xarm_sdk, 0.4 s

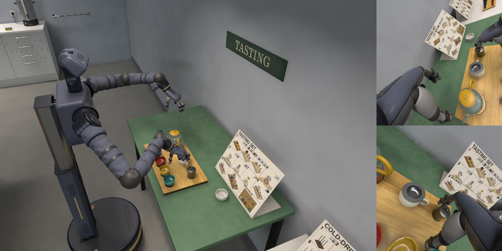R 520 -245 129, 0 0 -100, 100 -8 0, 87, tips 15 -5 125, 24 98 126, 7 98 126, -10 41 65, -21 39 59. L 596 33 314, 0 0 -100, -71 71 0, 81, tips 15 1 125, 24 -95 126, 6 -95 125, -10 -41 66, -21 -39 59. Base. Camera 135 -1361 1186, 31 77 -56, 93 -37 0
right.set_servo_cartesian([519.8, -244.9, 129.5, -179.8, -0.1, 85.2])
right.set_gripper_position(775)
right.move_thumb(15.4, -4.7, 124.6)
right.move_index(23.9, 97.8, 125.9)
right.move_middle(6.7, 97.9, 125.8)
right.move_ring(-9.9, 40.6, 64.8)
right.move_little(-21.5, 39.1, 58.8)
left.set_servo_cartesian([596.1, 32.7, 313.8, -179.9, -0.2, -135.0])
left.set_gripper_position(715)
left.move_thumb(15.1, 1.1, 124.6)
left.move_index(24.0, -94.8, 125.7)
left.move_middle(6.2, -94.5, 125.4)
left.move_ring(-9.8, -40.6, 65.7)
left.move_little(-21.1, -38.7, 59.4)
base.move(0.0, 0.0, 0.0)

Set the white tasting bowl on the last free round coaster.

right.set_servo_cartesian([576.5, -327.6, 123.0, -180.0, 0.1, 78.4])
right.move_thumb(15.5, -4.6, 124.6)
right.move_index(23.8, 98.3, 125.9)
right.move_middle(6.7, 98.1, 125.8)
right.move_ring(-9.9, 40.6, 65.8)
right.move_little(-21.3, 39.1, 59.4)
left.set_servo_cartesian([596.2, 32.5, 314.0, -180.0, -0.1, -134.9])
left.set_gripper_position(720)
left.move_thumb(15.1, 1.7, 124.6)
left.move_index(24.0, -95.0, 125.7)
left.move_middle(6.1, -94.4, 125.4)
left.move_ring(-9.9, -40.6, 65.0)
left.move_little(-20.8, -38.6, 59.4)
